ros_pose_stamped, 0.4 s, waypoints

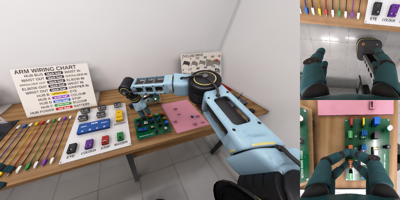R 529 -155 857, -3 -38 -93, -100 8 0, 0, tips 19 -5 128, 19 4 128, -19 12 131, -19 -9 131. L 333 360 991, 0 0 -100, 0 -100 0, 112, tips 19 66 131, 19 -66 131, -19 -66 131, -19 66 131. Base. Camera 133 -29 1303, 72 -27 -63, -35 -94 0
right_pose: {position: {x: 0.5288, y: -0.1554, z: 0.8566}, orientation: {x: 0.665, y: -0.722, z: 0.132, w: 0.141}}
right_gripper: {position: 0.0000}
right_thumb: {thumb_x: 0.0185, thumb_y: -0.0055, thumb_z: 0.1281}
right_index: {index_x: 0.0186, index_y: 0.0040, index_z: 0.1283}
right_middle: {middle_x: -0.0186, middle_y: 0.0122, middle_z: 0.1308}
right_ring: {ring_x: -0.0186, ring_y: -0.0092, ring_z: 0.1307}
left_pose: {position: {x: 0.3331, y: 0.3596, z: 0.9907}, orientation: {x: -1.000, y: 0.000, z: 0.001, w: 0.000}}
left_gripper: {position: 0.1117}
left_thumb: {thumb_x: 0.0186, thumb_y: 0.0661, thumb_z: 0.1310}
left_index: {index_x: 0.0186, index_y: -0.0661, index_z: 0.1310}
left_middle: {middle_x: -0.0186, middle_y: -0.0661, middle_z: 0.1310}
left_ring: {ring_x: -0.0186, ring_y: 0.0661, ring_z: 0.1310}
base: {forward: 0.0000, left: 0.0000, turn_left: 0.000}

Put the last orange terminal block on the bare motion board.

right_pose: {position: {x: 0.5294, y: -0.1556, z: 0.8546}, orientation: {x: 0.665, y: -0.722, z: 0.132, w: 0.139}}
right_gripper: {position: 0.0007}
right_thumb: {thumb_x: 0.0185, thumb_y: -0.0103, thumb_z: 0.1293}
right_index: {index_x: 0.0186, index_y: 0.0084, index_z: 0.1292}
right_middle: {middle_x: -0.0186, middle_y: 0.0084, middle_z: 0.1289}
right_ring: {ring_x: -0.0186, ring_y: -0.0055, ring_z: 0.1287}
left_pose: {position: {x: 0.3330, y: 0.3597, z: 0.9906}, orientation: {x: -1.000, y: 0.000, z: 0.002, w: 0.000}}
